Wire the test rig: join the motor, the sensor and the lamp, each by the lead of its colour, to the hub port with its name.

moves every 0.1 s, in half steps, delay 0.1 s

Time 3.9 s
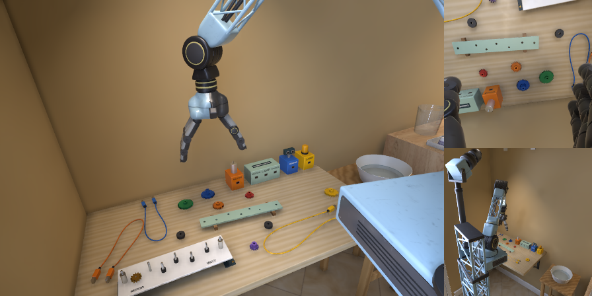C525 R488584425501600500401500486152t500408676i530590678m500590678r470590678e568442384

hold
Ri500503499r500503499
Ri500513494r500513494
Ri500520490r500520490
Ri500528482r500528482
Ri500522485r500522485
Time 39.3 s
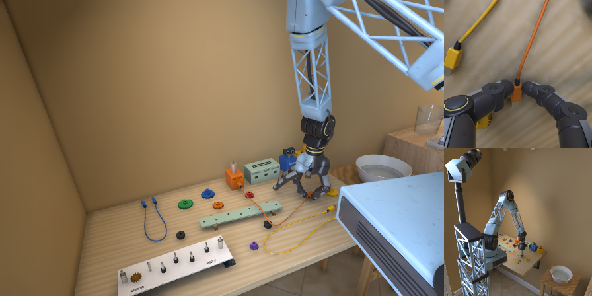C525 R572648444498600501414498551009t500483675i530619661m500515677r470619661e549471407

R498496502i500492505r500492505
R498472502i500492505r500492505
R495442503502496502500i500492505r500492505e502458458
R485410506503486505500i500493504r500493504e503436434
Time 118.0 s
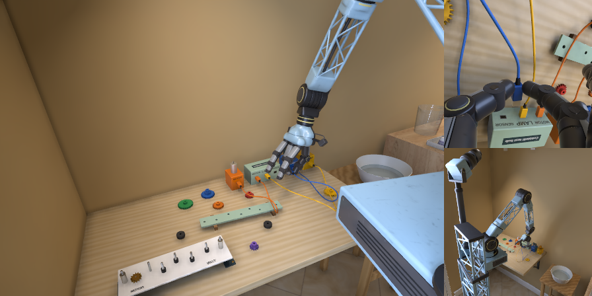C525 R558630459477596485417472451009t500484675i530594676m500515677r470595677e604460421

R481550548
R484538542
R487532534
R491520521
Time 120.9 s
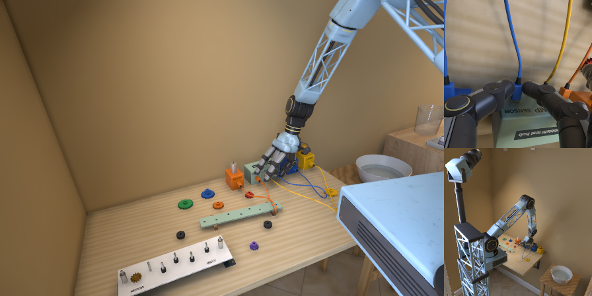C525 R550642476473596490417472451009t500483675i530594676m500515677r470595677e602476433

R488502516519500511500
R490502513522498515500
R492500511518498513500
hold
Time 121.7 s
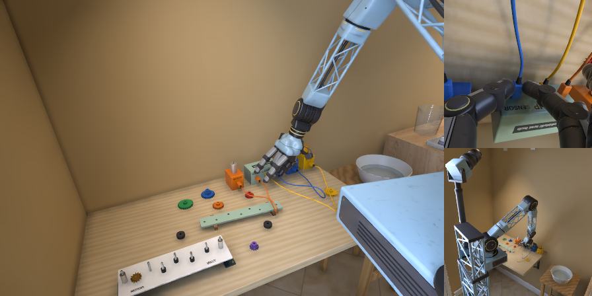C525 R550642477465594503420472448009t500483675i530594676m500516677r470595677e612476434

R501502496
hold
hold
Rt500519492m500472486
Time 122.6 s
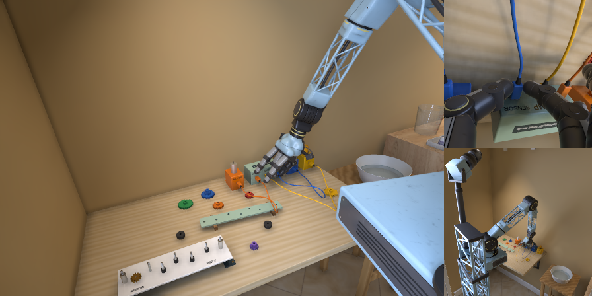C525 R550642476465594503420472447013t500481676i530594676m500517679r470595677e614476434

Rt500497499m500502499
Rt500493500i500510495m500506499r500510495
Rt500487501i500519490m500511500r500517491
Rt500486501i500523486m500512501r500521487
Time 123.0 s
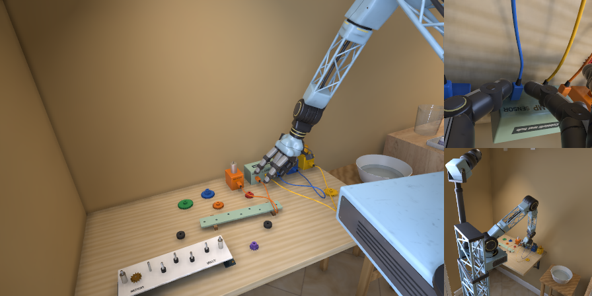C525 R550642476465594503420472447018t500479675i530596676m500520677r470596676e614476434

Rt500487501m500512501r500519487
Rt500489500i500509493m500511500
Rt500489500i500508493m500514500r500509493
Rt500488500m500518500
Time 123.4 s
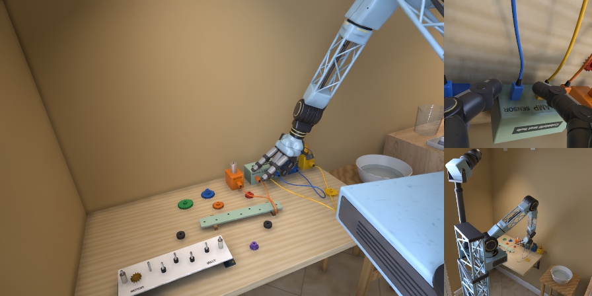C525 R550642476465594503420472447044t500464676i530618663m500531678r470620661e614476434

Rm500519500
Ri500502498m500519500r500502498
R496500497m500517501
Rm500516501
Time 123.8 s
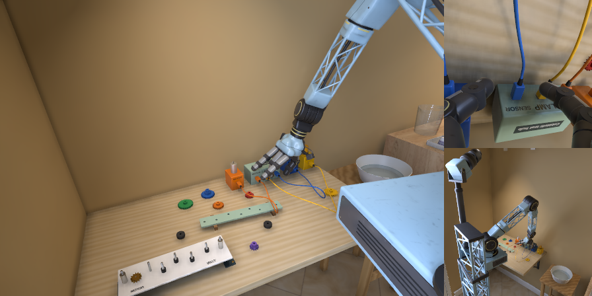C525 R551642476465593503420472447064t500454676i530624657m500541677r470623659e614476434

Rm500516501r500503497
R495494493m500516501
R497484490m500516502
R505462482m500502501r500504496
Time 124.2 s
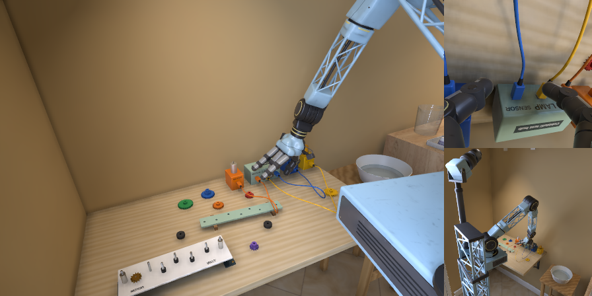C525 R550642476465593503420472447075t500453676i530624657m500551678r470622660e615476434

R512442471500500498500m500491500
R516422456499502492500m500489500
R518414442496502483500m500492500e455406417
R520408434495504475500e443400403
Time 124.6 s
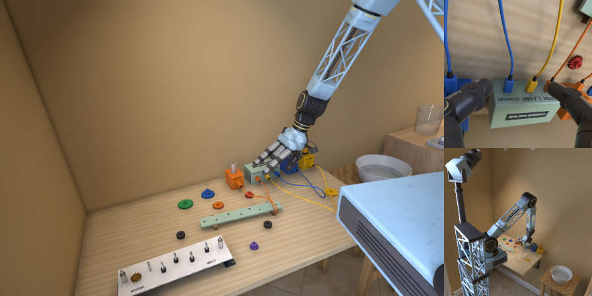C525 R552631470466594504419473447074t500453676i530624657m500550678r470622659e614465426

R522408428494504471500e444406395
R525406427494504469500e438412386
R525408425495504467500e434420381
R520418434496504471500e443436393
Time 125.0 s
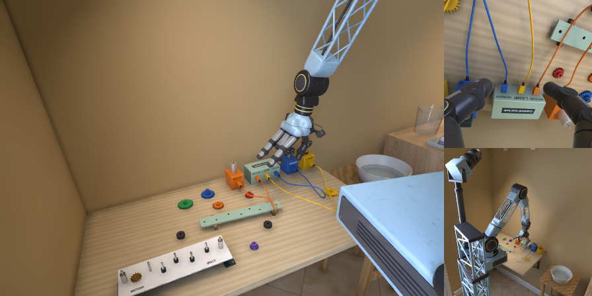C525 R557613457483599502414486450070t500453676i530624657m500546678r470622659e604446405

R516434448495502475500
R512460469496502483500
hold
hold
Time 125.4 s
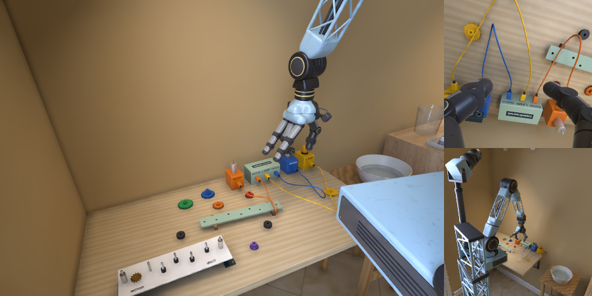C525 R561600446499600501412499452070t500453676i530624657m500546678r470622659e596436387

hold
hold
R486518512502498502500t500503500m500497500r500503497
R474538527505496507500t500506500m500494500
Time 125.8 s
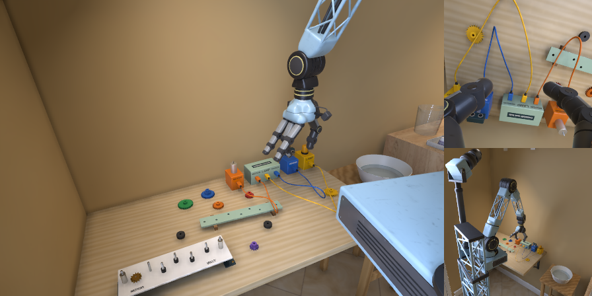C525 R561600446500600500412500452070t500453676i530624657m500546678r470622659e595436387

R464556537509496509500t500510500m500490500
R462556539511496510500t500511500m500489500r500503497
R462554537511496510500t500512500m500488500
R462556539511496510500t500512500m500488500
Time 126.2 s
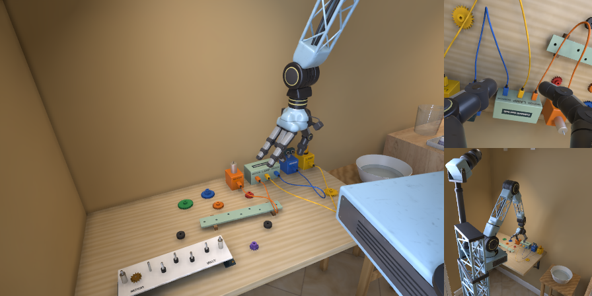C525 R555609452495600505413498450054t500460676i530624657m500538679r470621660e592442396

R462556539511496510500t500513500m500488500
R462556539513494510500t500504499m500494498
R462556537513494510500t500512496i500495504m500482494r500501499
R464556537511496510500t500502500i500501500m500498500r500504496
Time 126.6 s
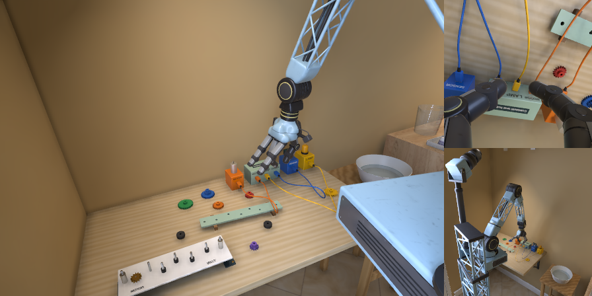C525 R547620460489599511415496447028t500473676i530624657m500525678r470621661e588450407

R471552536509498509500t500504499i500500501m500495499r500504497
R477550531507498507500t500511497i500496504m500487495r500501499
R484546526505498505500t500498501i500500499m500502501r500504496
R489544521t500504499i500499501m500495499r500501499
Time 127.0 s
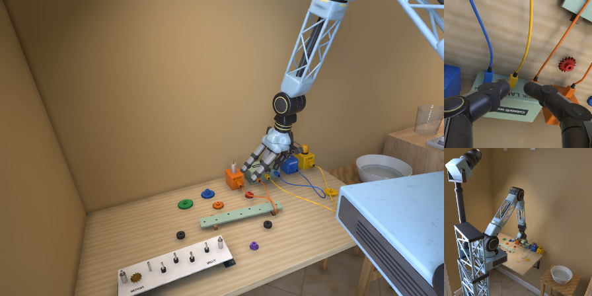C525 R541631467484597516417495445014t500479674i530623658m500515675r470622660e584459416

R493538517t500494502i500505496m500511504r500503497
R496534516
R496528512
R497522508t500498501m500503501r500501499
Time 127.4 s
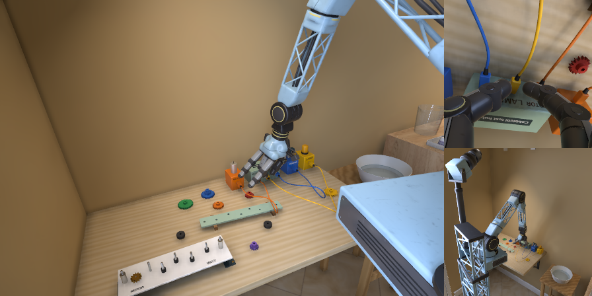C525 R539639470483597516417495445017t500478675i530622659m500518677r470624658e581466421

R497514504
R500506500
Rm500501501
Rm500502501
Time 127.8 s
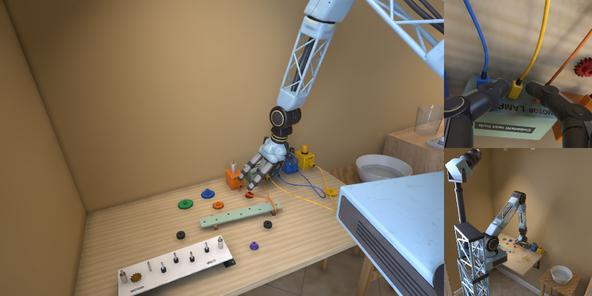C525 R539642472482597517417495444021t500476676i530623659m500520677r470624657e580469423

hold
Rt500503500i500502498m500498500
Rt500505500m500496500
hold
Rt500501500m500496500
Rt500499500m500496500
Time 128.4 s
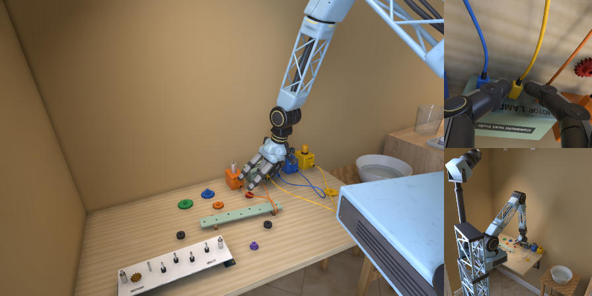C525 R539642472482597517417495445015t500479676i530623659m500517678r470624657e580469423

Rt500501500m500499500
Rt500511496i500500499m500487494r500497503
Rt500521492i500497503m500474487r500494505
Rt500526488i500493505m500465480r500493506
Ri500493506m500466481r500492506
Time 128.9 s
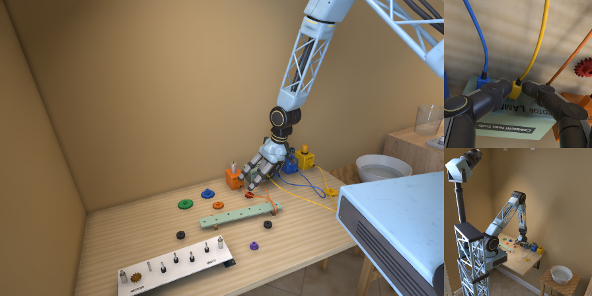C525 R539642472483597517417495445011t500480675i530620662m500515677r470622659e580469423

Rt500525488i500492506r500492506
Ri500492505r500492506
Ri500493505r500492505
Ri500494504r500492505
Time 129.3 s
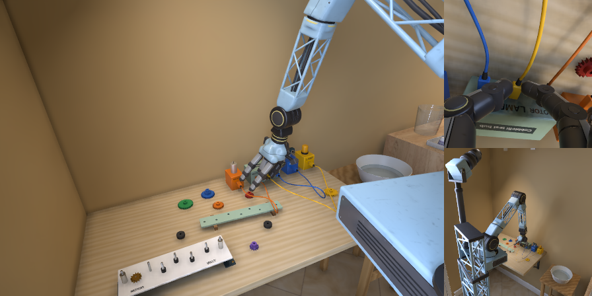C525 R539642472483597517417495445009t500481675i530611668m500514677r470613666e580469423

Ri500494504r500492505
Ri500497501r500492505
R498498502i500499500r500492505
R495498505i500499500r500494503
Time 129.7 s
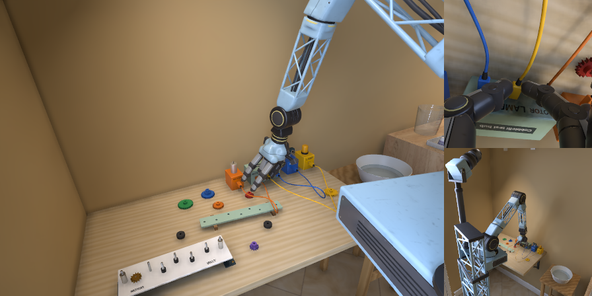C525 R539642472483597517417495445009t500481675i530604673m500514677r470603672e580469423

R495498507i500495502
R492500511
R492500513i500494503r500497501
Ri500495502
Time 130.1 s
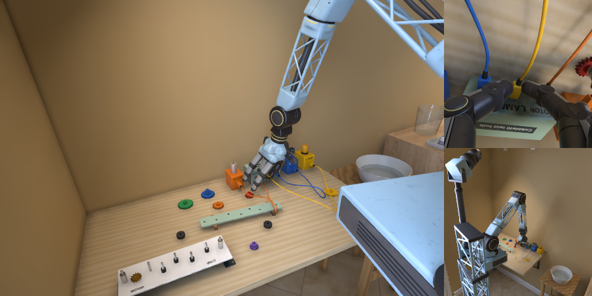C525 R539642472483597517417495445009t500481675i530600674m500514677r470597675e580469423

hold
hold
hold
R496498501
R499498496
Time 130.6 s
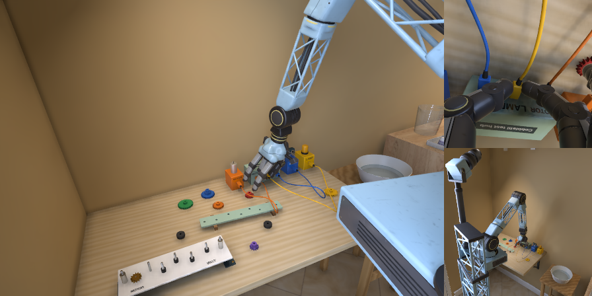C525 R539642472483597516417495445009t500482675i530595676m500514677r470595676e580469424

R501500494
hold
hold
Rt500518492m500474487
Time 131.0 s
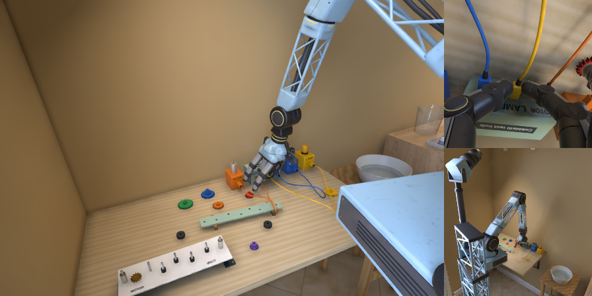C525 R539642472483597517417495445009t500482675i530595676m500514677r470595676e580469423

Rt500506498m500491497
Rt500499500m500500501
Rm500501500
Rt500500499
Rt500500499m500501499
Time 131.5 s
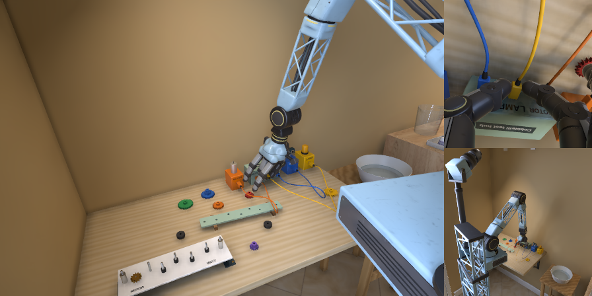C525 R539642472482597517417495445014t500479676i530595676m500516677r470595676e580469423

Rt500498499m500503499
R500498500t500494500i500510495m500509500r500510495
Rt500488500i500517491m500512501r500517491
Rt500487500i500517491m500514501r500520488
R500500500t500484501i500516489m500515501r500516489
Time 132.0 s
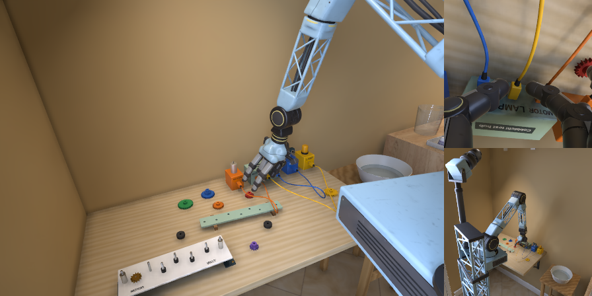C525 R539642471482597517417495444025t500474675i530603672m500522677r470603672e580469423

Rt500480501i500514489m500520501r500514490
Rt500478501i500511491m500522501r500510492
Rt500476501m500524502
Rt500476501i500504497m500524502
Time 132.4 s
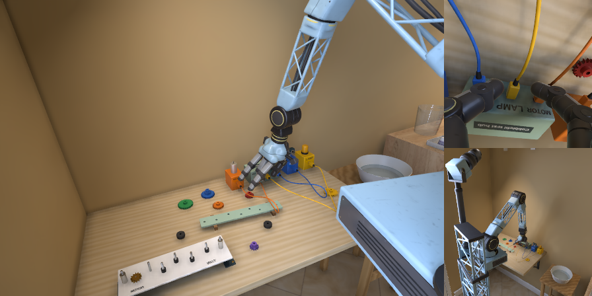C525 R538642471482597517417495444038t500467674i530621660m500529676r470622660e580468423

Rt500475502m500526503
Rt500473502m500528503
Rt500472502m500530503
Rt500470502m500532503
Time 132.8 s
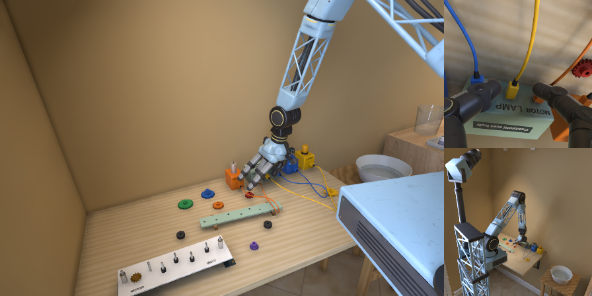C525 R538641471483597517417495444042t500465674i530625657m500530676r470624657e580468423

Rt500468501m500534502
Rt500467501m500536502
Rt500465501m500538502
Rt500465501m500538502
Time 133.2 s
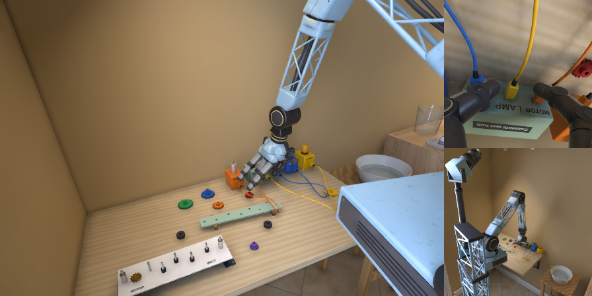C525 R538641470483597517417495444046t500463674i530625657m500533676r470624657e579468422

Rt500465500m500536501
Rt500465499m500530500
R510502514t500467499m500492500
R514488512m500476500
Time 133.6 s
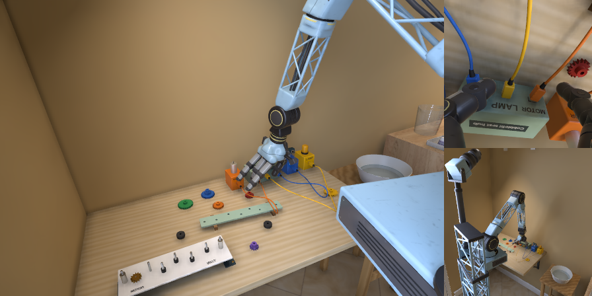C525 R537641469483597517417495444089t500456675i530625657m500568678r470624657e579468422

R521464505m500474500
R525438494t500472499m500484499
R530418472495502495500t500476499
R524408447489504492500t500510501m500497500
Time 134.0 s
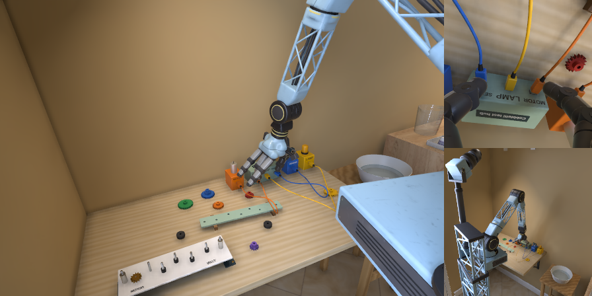C525 R540634470483597517417495445084t500437676i530625657m500544678r470624657e582463418

R526404431486506488500t500524501m500498500e514422417
R531406426484506486500t500526500e511426411
R533410424482506483500
R533414428482506483500
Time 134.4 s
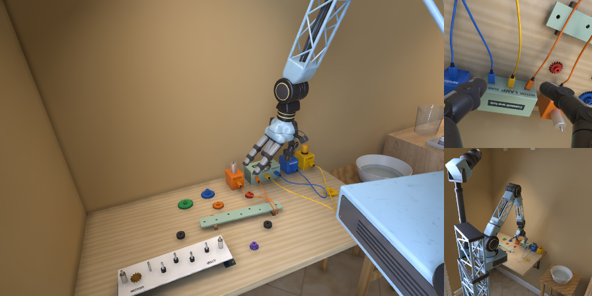C525 R545616457490599510415497448069t500448676i530625657m500541678r470624657e587447403

R529424438486506486500t500504500
R525440453487506490500
R514468474
R505488491
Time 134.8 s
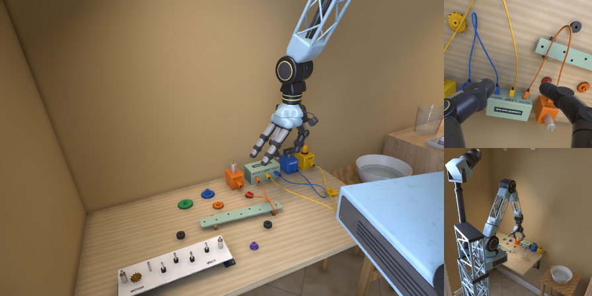C525 R551601445499600502413500451061t500457676i530625657m500541678r470624657e590437388

hold
R500500500498500498500
hold
hold
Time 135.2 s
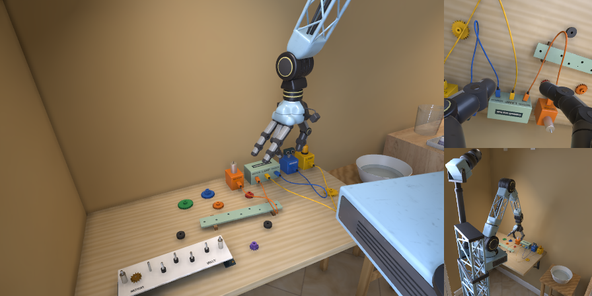C525 R552599443500600500412500452060t500457676i530625657m500541678r470624657e591437387

R486520512503500505500t500503500m500497500
R472538524507498509500t500507500m500493500
R463554533506496511500t500510500m500490500
R461556535508496511500t500512500m500489500
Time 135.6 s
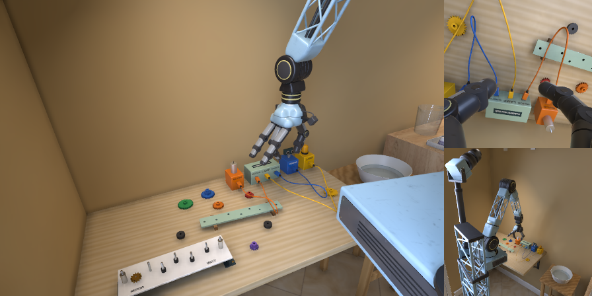C525 R549603445498600502413499451056t500459676i530625657m500538678r470624657e590439390

R461556533510496512500t500512500m500488500
R459556534510496514500t500508500m500493500
R458556536510496514500t500506498i500497502m500490497r500498502
R461558535510496514500t500501500i500499500m500499500r500501500
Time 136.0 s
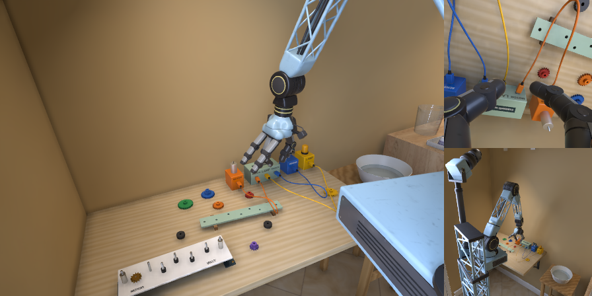C525 R541614453490599507414495449031t500472676i530625657m500525678r470624657e586446401

R459558532510494514500t500503500i500501500m500497500
R461556533508496511500t500504499i500501500m500495499r500499500
R469554532507496509500t500514495i500497503m500479492r500496503
R476550527505498507500t500501501i500500501m500500501r500501499
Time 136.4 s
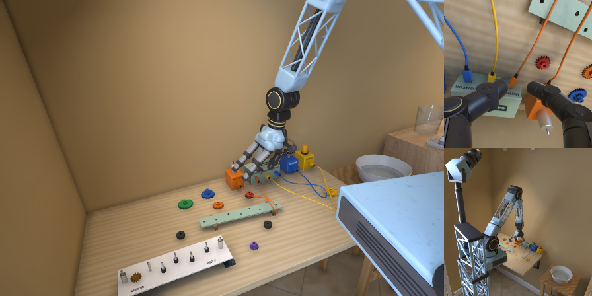C525 R533626460482598512416491446023t500475675i530625657m500521677r470624658e583456412

R485546522t500502500i500499500m500498500
R489540521503500505500t500495503i500503498m500511505
R493536517502500502500m500506502
R496534514r500504496
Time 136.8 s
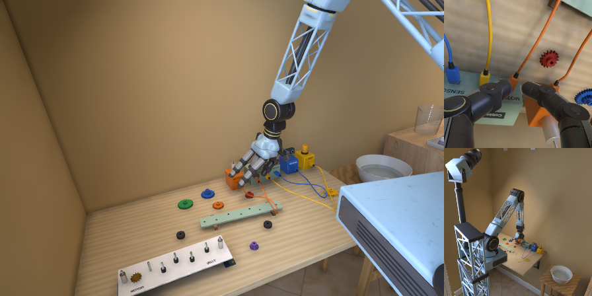C525 R529635465479597514417490445013t500479675i530623658m500516676r470621660e580464419

R496528512
R497524506
R499512504r500504496
Rr500503497
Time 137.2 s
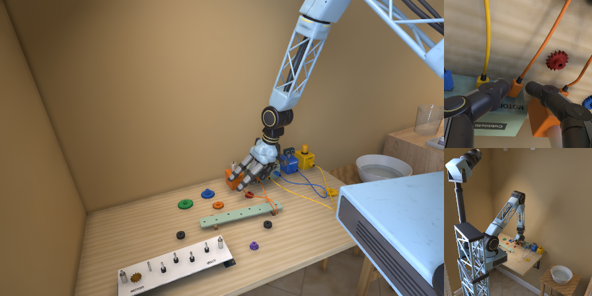C525 R528641467478597514417489445020t500477676i530625657m500521678r470622660e579469423

hold
hold
Rt500504500m500497500
Rt500505500m500496500
Rt500505500m500495500
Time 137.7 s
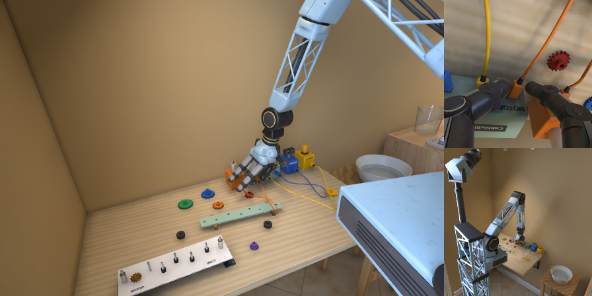C525 R528642467478597514417489445018t500478676i530625657m500520678r470621661e578470423

Rt500502500m500495500
Rt500505498i500499501m500493497
Rt500514494i500495504m500479491r500500499
Rt500523489i500493506m500467482r500497503
Rt500525488i500493506m500465481r500494505
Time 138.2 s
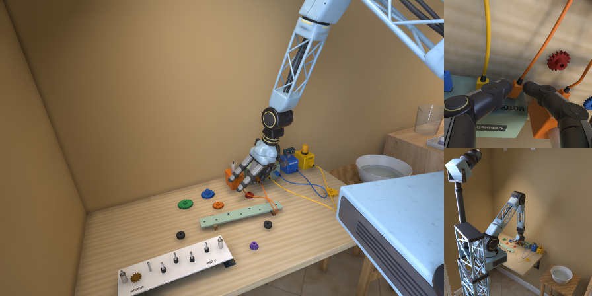C525 R528642467478597514417489445012t500481676i530624658m500516678r470620661e578470423

Rt500525488i500492506m500465481r500494505
R497500504i500492506r500493505
R497500508i500492506m500466482r500494504
R496500512i500492505r500496503
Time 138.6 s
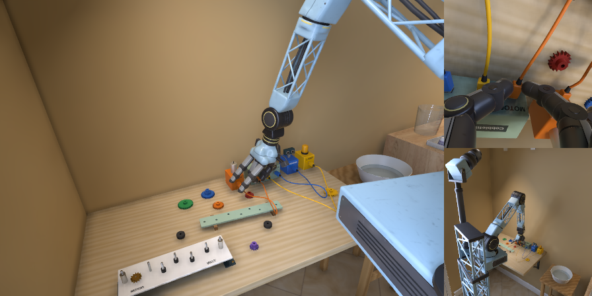C525 R528642467479597514417490445010t500482675i530614666m500515677r470612667e578470423

R494500513i500492505r500495503
R491500517
R492500515i500493504r500498501
Rr500497501
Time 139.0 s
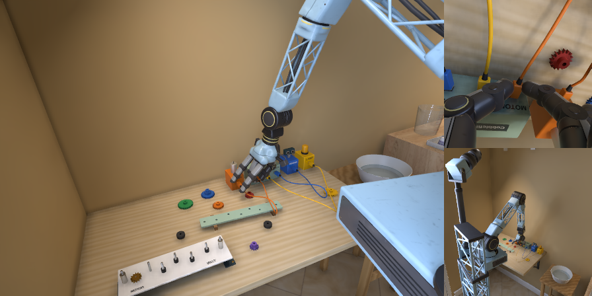C525 R528642468479597513417490445009t500482675i530605671m500515677r470606671e579470424

Rm500466481r500496502
Ri500496502r500496502
Rr500495503
hold
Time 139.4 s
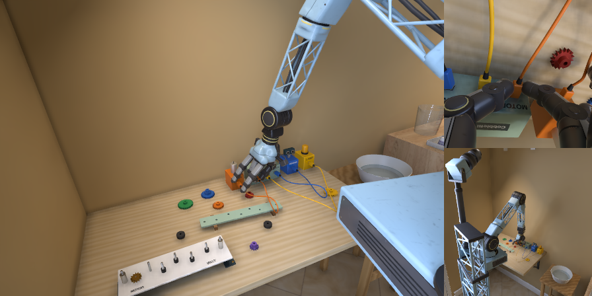C525 R528642469479597513417490445009t500482675i530600674m500515677r470602673e579471424

hold
hold
hold
R496500501
R501500496
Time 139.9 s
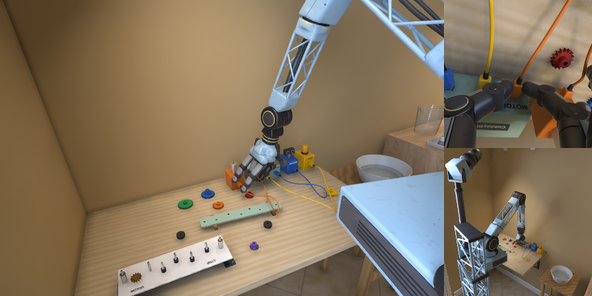C525 R528642469479597513417490445009t500482675i530599675m500515677r470598675e579471424

R501500494
hold
hold
Rt500521491i500501499m500469484r500503498
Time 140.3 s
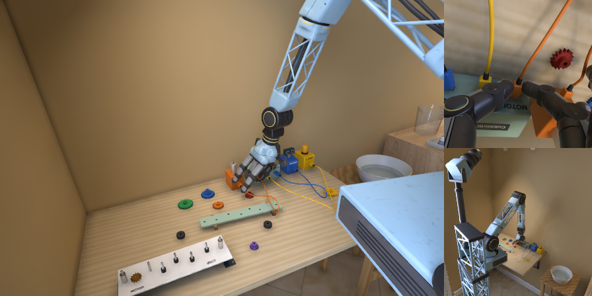C525 R528642468478597514417490445009t500482675i530599675m500515677r470598675e579470424

Rt500511495i500511493m500483492r500512493
Rt500499500i500516490m500500499r500520487
Rt500495501i500520487m500506501
Rt500495501i500518487m500507502r500513490
Rt500496501m500507502r500510492
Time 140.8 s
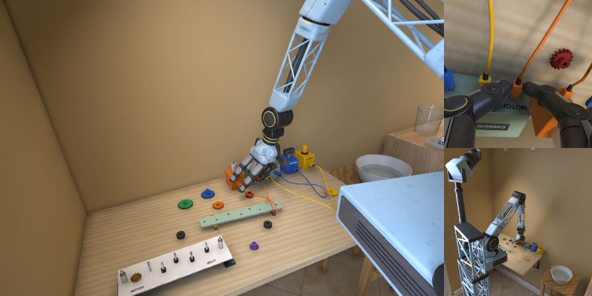C525 R528642468478597514417490445014t500480675i530613666m500516677r470615665e579470424

R500496498m500503501
R503486496t500497500
R507466493t500498500m500499500
R512444488t500500499
